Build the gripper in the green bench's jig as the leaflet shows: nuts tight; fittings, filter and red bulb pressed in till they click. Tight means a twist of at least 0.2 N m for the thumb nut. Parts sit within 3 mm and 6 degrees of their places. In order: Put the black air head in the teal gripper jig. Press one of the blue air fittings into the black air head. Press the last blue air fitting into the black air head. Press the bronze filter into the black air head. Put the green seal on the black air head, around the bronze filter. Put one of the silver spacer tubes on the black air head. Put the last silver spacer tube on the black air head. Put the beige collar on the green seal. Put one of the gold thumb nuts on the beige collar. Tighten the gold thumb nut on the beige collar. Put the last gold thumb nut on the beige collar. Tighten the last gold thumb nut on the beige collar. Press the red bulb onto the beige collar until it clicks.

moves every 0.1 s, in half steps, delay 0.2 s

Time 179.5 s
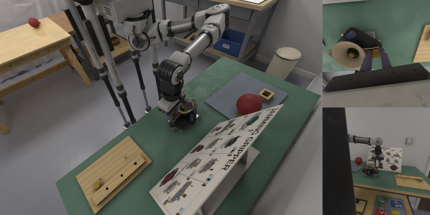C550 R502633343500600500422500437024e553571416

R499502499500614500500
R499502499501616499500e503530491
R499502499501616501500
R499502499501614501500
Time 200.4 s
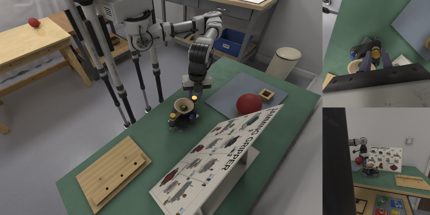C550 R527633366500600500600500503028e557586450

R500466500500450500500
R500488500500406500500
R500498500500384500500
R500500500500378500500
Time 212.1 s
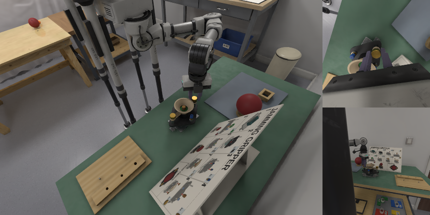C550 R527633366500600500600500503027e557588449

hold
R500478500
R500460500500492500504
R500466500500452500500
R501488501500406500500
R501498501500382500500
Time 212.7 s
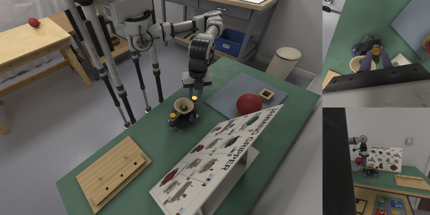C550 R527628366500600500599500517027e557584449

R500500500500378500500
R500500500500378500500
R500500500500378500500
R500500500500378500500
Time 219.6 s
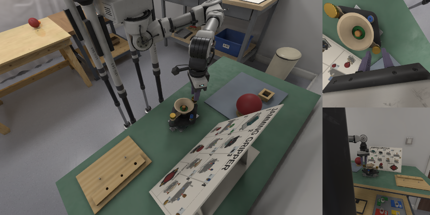C550 R527628366500600500465500594031e555572451

R500494500499378499500
R500494500500378500500
R500498500500378500500
R500500500500378500500e497492500
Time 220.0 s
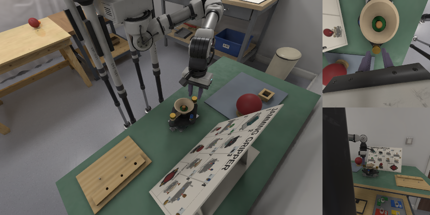C550 R527628366500600500405500532031e552563452

R500500500499378499500e500500500
R500500500499378499500e503510500
R500500500500378500500e500500500
R500500500500380500500e501502501
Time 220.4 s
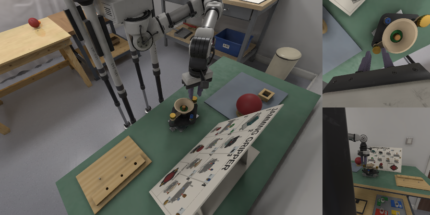C550 R527628366500600500415500447031e552561452

R500500500500378500500e501502499
R499500499499378499500
R500504500500386500500e501504499
R500522500500428500500e510528498
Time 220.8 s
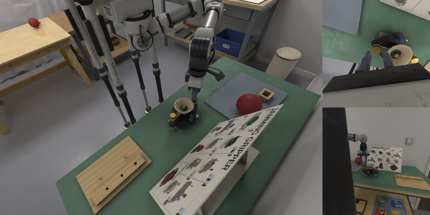C550 R527628366500600500488500401031e551560452

R500538500500472500483e511534497
R500530500
hold
hold
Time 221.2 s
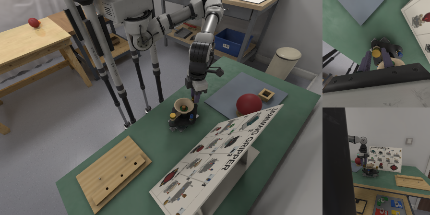C550 R527633366500600500521500402025e553565451

R500500500500508500500
R500500500500550500500
R500502500500594500500
R500502500500618500500
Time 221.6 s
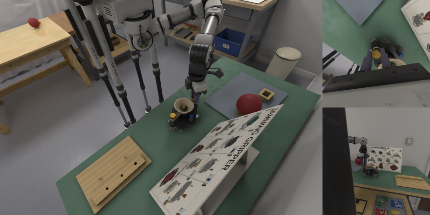C550 R527633366500600500506500400024e553566451

R500502500500622500500
R500502500500622500500e507536498
R500502500501622501500
R500502500501622501500
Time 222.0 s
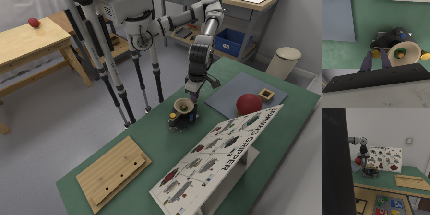C550 R527633366500600500428500431024e555573451

R500502500500622500500
R500502500500622500500
R501502501500622500500e504530501
R501502501500622500500
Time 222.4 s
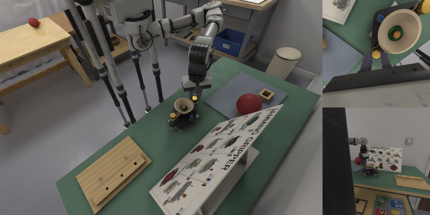C550 R527633366500600500401500512024e556578450

R501502501501622501500
R501502501501622501500
R501502501500622500500
R501502501500622500500e501528496
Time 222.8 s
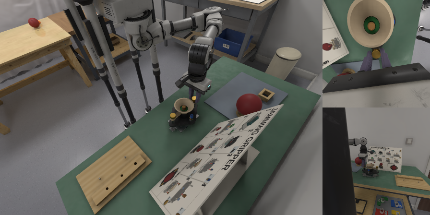C550 R527633366500600500447500585024e556583450

R501502499503622500500
R501502499501622499500
R501502499500622500500
R501502499500622500500e499490499
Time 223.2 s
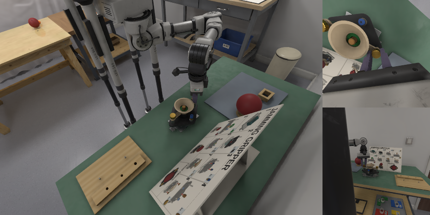C550 R527633366500600500532500595024e557587450

R501502499500622500500e499482501
R501502499500622500500
R501502499500614500515
R501502499500572500504
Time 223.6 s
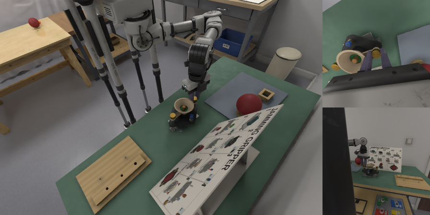C550 R527633366500600500594500534024e557586450

R501502499501528499500
hold
hold
hold
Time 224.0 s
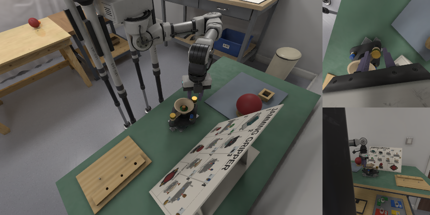C550 R528634366500600500600500502039e557587449

hold
hold
R500478500
R500460500500492500503
R500468500500450500500
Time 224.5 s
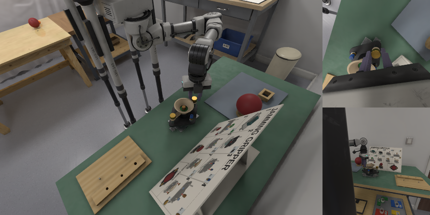C550 R527633366500600500600500503028e557586449

R500488500499406501500
R500500500500384500500
R499500501500378500500
R500500500500378500500
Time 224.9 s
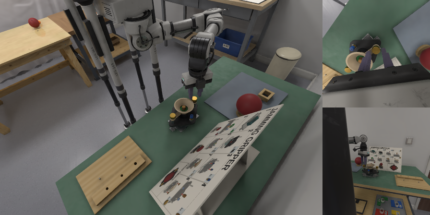C550 R528628366500600500589500546031e556581450

R500500500500378500500
R500500500500378500500
R500500500499378499500
R500504500499378499500
